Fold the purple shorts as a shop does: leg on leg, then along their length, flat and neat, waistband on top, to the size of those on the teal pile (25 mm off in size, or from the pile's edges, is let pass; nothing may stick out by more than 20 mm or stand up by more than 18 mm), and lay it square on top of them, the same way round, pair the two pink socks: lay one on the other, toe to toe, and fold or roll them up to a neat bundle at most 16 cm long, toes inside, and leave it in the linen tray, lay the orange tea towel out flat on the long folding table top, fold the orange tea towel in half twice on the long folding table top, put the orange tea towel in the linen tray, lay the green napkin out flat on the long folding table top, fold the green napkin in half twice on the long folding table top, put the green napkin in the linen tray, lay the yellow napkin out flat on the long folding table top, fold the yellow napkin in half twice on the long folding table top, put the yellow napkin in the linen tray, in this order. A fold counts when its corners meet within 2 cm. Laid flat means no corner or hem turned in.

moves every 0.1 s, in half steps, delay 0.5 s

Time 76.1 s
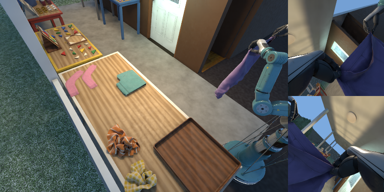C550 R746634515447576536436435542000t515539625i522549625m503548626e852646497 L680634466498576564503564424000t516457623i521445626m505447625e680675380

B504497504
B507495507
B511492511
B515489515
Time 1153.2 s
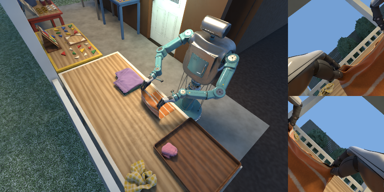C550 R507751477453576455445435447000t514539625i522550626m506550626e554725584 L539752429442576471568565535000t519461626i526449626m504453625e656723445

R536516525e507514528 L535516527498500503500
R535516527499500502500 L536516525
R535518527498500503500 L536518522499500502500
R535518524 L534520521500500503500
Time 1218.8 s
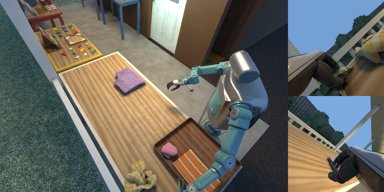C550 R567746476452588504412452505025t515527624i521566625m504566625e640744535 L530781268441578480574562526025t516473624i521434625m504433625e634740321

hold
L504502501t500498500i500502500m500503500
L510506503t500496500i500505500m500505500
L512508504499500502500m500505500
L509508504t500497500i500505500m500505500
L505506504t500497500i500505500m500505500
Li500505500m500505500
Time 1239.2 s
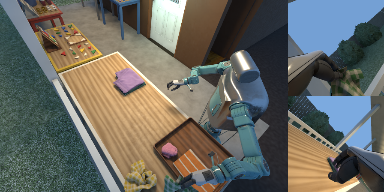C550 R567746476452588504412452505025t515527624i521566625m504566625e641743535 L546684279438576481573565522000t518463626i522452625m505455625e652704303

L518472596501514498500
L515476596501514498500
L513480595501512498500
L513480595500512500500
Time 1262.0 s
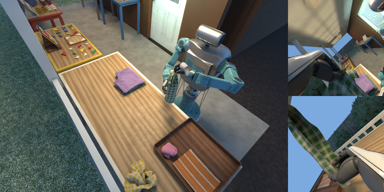C550 R566736458554500416416500446026t515527624i521567625m504567625e578767576 L562673452460577551548564440000t516463625i522452625m505454625e656676423

hold
R500502500
R500508500
R497516500
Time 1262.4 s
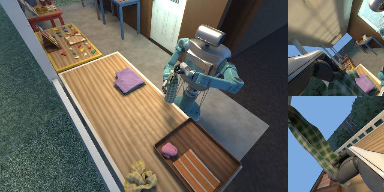C550 R566736458554500416416500446026t515527624i521567625m504567625e578767576 L562673452460577551548564440000t516463625i522452625m505454625e656676423

R498526499
R500532497
R501536498
R498536499
R498536499
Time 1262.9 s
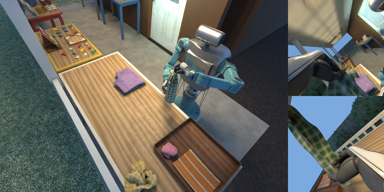C550 R565737458554500416416500446026t515527624i521567625m504567625e578767576 L562673452460577551548564440000t516463625i522452625m505454625e656676423

R497534498
R500528497502500501500
R500518497
hold
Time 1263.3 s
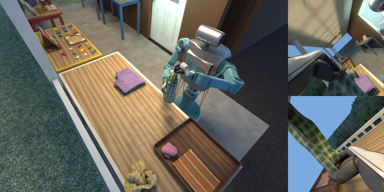C550 R565744458554500416416500446026t515527624i521567625m504567625e577768578 L562673452460577551548564440000t516463625i522452625m505454625e656676423

R500502500
hold
hold
hold
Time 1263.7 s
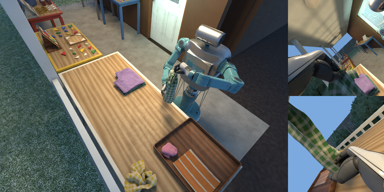C550 R565750458554500416416500446026t515527624i521567625m504567625e576767580 L562673452460577551548564440000t516463625i522452625m505454625e656676423

hold
R497500498t500503500i500498500m500497500
R494500495t500505500i500495500m500495500
R494502495498500499500m500495500
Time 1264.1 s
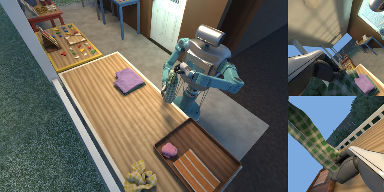C550 R565751457554500416416500446026t515527624i521567625m504567625e576767580 L562673452460577551548564440000t516463625i522452625m505454625e656676423

R495502494t500504500i500495500m500495500
Rt500504500i500495500m500495500
Rt500504500i500495500m500495500
R500500500t500504500i500495500m500495500
Rt500504500i500495500m500495500
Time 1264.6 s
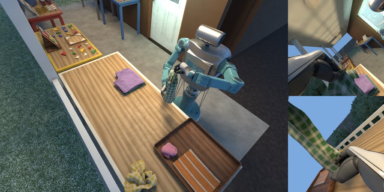C550 R564751457554500416416500446019t515530624i521564625m504564625e575767579 L562673452460577551548564440000t516463625i522452625m505454625e656676423

Rt500504500i500495500m500494500
Rt500504500i500494500m500494500
Rt500504500i500494499m500494499
Rt500504500i500493498m500495499
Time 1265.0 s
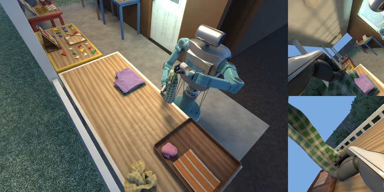C550 R564751456554500416416500446009t515534624i521558625m504558626e574766579 L562673452460577551548564440000t516463625i522452625m505454625e656676423

Rt500506500
Ri500497499m500499500
Rt500509497i499495498m500497498
Rt501515494i498490496m501494497
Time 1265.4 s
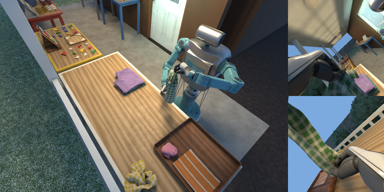C550 R564751456554500416416500446000t515539624i521553626m504551626e574766579 L562673452460577551548564440000t516463625i522452625m505454625e656676423

Rt502519492i498487495m501492496
Rm501493497
R499498502t502519493
R494492508
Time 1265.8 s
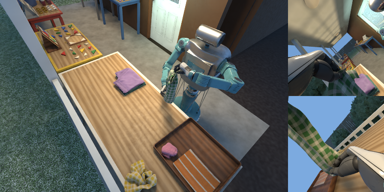C550 R564751456554500416416500446000t515540626i522551626m504549626e574766579 L562673452460577551548564440000t516463625i522452625m505454625e656676423

R491486516500502500500
R488480526500504500500
R487474530500504500500
R483472530502504501500
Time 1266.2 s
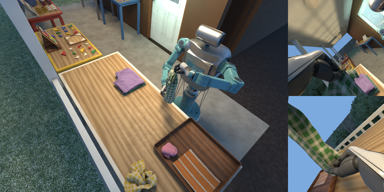C550 R564751456554500416416500446000t515540625i520549625m504548626e574766579 L562673452460577551548564440000t516463625i522452625m505454625e656676423

R484474528502504501500
R488480523500504500500
R492486517
hold
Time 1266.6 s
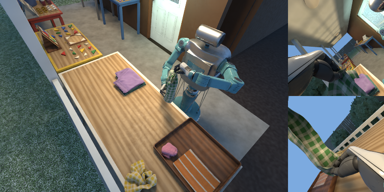C550 R562748460553500415415500447000t515539625i520549625m504548626e575767582 L562673452460577551548564440000t516463625i522452625m505454625e656676423

hold
hold
hold
hold
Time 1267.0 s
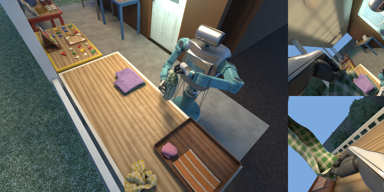C550 R559743465550500413413500450000t515539625i520549625m504548626e576767585 L562673452460577551548564440000t516463625i522452625m505454625e656676423

hold
hold
R488494513505502506500
R473488530512502514500
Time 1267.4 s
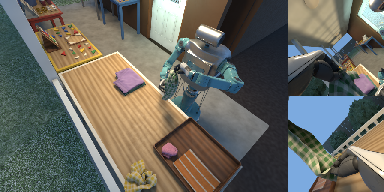C550 R558743466550500413413500450000t515539625i520549625m504548626e576767585 L562673452460577551548564440000t516463625i522452625m505454625e656676423

R461482545518500523500
R456476552521500528500
R453470555524500531500
R453466552524500531500
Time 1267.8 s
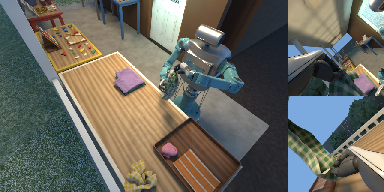C550 R558743466550501413413500450000t515539625i520549625m504548626e575767585 L562673452460577551548564440000t516463625i522452625m505454625e656676423

R456462552524500531500
R458458549524500531500e435438539
R461452548524500531500
R462448547524500531500
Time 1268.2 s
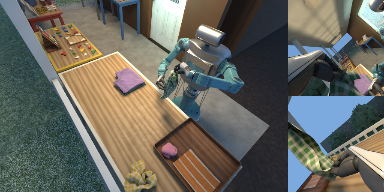C550 R550739476547521414414491450000t515539625i520549625m504548626e564761594 L562673452460577551548564440000t516463625i522452625m505454625e656676423

R463444545524500531500
R464442541524500531500
R468440536524500531500
R472436531524500531500
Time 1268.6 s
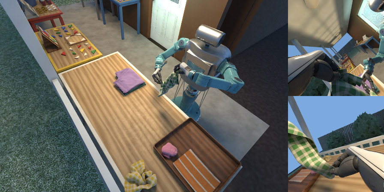C550 R541732487540545420417481448000t515540625i520549625m504548626e551748602 L562673452460577551548564440000t516463625i522452625m505454625e656676423

R474434531524500531500
R476432529524500531500
R478430526524500531500
R480430523524500531500
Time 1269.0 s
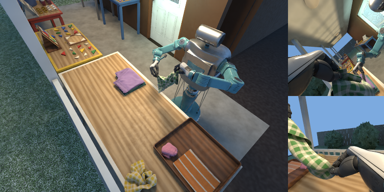C550 R532721496527566430422473444000t515540625i520549625m504548626e542734605 L562673452460577551548564440000t516463625i522452625m505454625e656676423

R484428518524500531500
R485424516523502532500
R488422513523502532500
R489424512523500530500
